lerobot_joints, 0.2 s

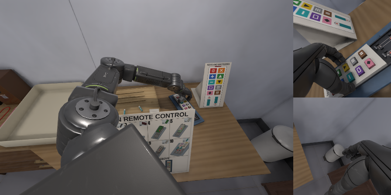R joints 123 49 -98 114 83 -81 66, 505 -161 380, 0 0 -100, 100 0 0, 81, tips 13 -10 103, 18 89 104, 3 89 105, -11 90 102, -24 88 86. L joints 60 61 -82 96 53 -40 33, 554 284 42, 0 0 -100, -96 26 0, 49, tips 12 -9 105, 20 -70 106, 5 -72 105, -8 -34 55, -18 -33 50. Torso joints 694. Base. Head 53 49. Camera 100 62 600, 39 52 -76, 80 -61 0
{"right_j1.pos": 122.8, "right_j2.pos": 49.1, "right_j3.pos": -98.2, "right_j4.pos": 114.0, "right_j5.pos": 82.7, "right_j6.pos": -80.8, "right_j7.pos": 65.8, "right_grip.pos": 100, "right_thumb_x.pos": 12.5, "right_thumb_y.pos": -10.3, "right_thumb_z.pos": 103.3, "right_index_x.pos": 17.7, "right_index_y.pos": 89.0, "right_index_z.pos": 104.3, "right_middle_x.pos": 3.3, "right_middle_y.pos": 89.5, "right_middle_z.pos": 105.3, "right_ring_x.pos": -10.6, "right_ring_y.pos": 89.9, "right_ring_z.pos": 102.2, "right_little_x.pos": -23.7, "right_little_y.pos": 87.8, "right_little_z.pos": 85.8, "left_j1.pos": 59.7, "left_j2.pos": 60.9, "left_j3.pos": -81.5, "left_j4.pos": 96.3, "left_j5.pos": 53.0, "left_j6.pos": -40.2, "left_j7.pos": 33.0, "left_grip.pos": 61, "left_thumb_x.pos": 12.5, "left_thumb_y.pos": -9.2, "left_thumb_z.pos": 104.7, "left_index_x.pos": 19.9, "left_index_y.pos": -70.0, "left_index_z.pos": 105.5, "left_middle_x.pos": 4.9, "left_middle_y.pos": -71.5, "left_middle_z.pos": 105.4, "left_ring_x.pos": -8.1, "left_ring_y.pos": -33.8, "left_ring_z.pos": 54.5, "left_little_x.pos": -17.9, "left_little_y.pos": -32.9, "left_little_z.pos": 49.6, "t1.pos": 693.7, "forward.pos": 0.0, "left.pos": 0.0, "turn_left.pos": 0.0, "pan.pos": 52.7, "tilt.pos": 49.3}

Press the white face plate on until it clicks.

{"right_j1.pos": 122.7, "right_j2.pos": 49.0, "right_j3.pos": -98.2, "right_j4.pos": 113.9, "right_j5.pos": 82.7, "right_j6.pos": -80.7, "right_j7.pos": 65.7, "right_grip.pos": 100, "right_thumb_x.pos": 12.5, "right_thumb_y.pos": -10.3, "right_thumb_z.pos": 103.3, "right_index_x.pos": 17.8, "right_index_y.pos": 89.0, "right_index_z.pos": 104.3, "right_middle_x.pos": 3.3, "right_middle_y.pos": 89.5, "right_middle_z.pos": 105.3, "right_ring_x.pos": -10.6, "right_ring_y.pos": 89.9, "right_ring_z.pos": 102.2, "right_little_x.pos": -23.7, "right_little_y.pos": 87.8, "right_little_z.pos": 85.8, "left_j1.pos": 59.3, "left_j2.pos": 60.5, "left_j3.pos": -81.6, "left_j4.pos": 95.6, "left_j5.pos": 52.7, "left_j6.pos": -39.8, "left_j7.pos": 33.0, "left_grip.pos": 41, "left_thumb_x.pos": 12.6, "left_thumb_y.pos": -15.5, "left_thumb_z.pos": 103.7, "left_index_x.pos": 19.9, "left_index_y.pos": -66.2, "left_index_z.pos": 105.0, "left_middle_x.pos": 4.9, "left_middle_y.pos": -67.0, "left_middle_z.pos": 104.4, "left_ring_x.pos": -8.1, "left_ring_y.pos": -34.2, "left_ring_z.pos": 53.7, "left_little_x.pos": -17.8, "left_little_y.pos": -32.9, "left_little_z.pos": 48.2, "t1.pos": 693.6, "forward.pos": 0.0, "left.pos": 0.3, "turn_left.pos": 0.0, "pan.pos": 52.7, "tilt.pos": 49.3}
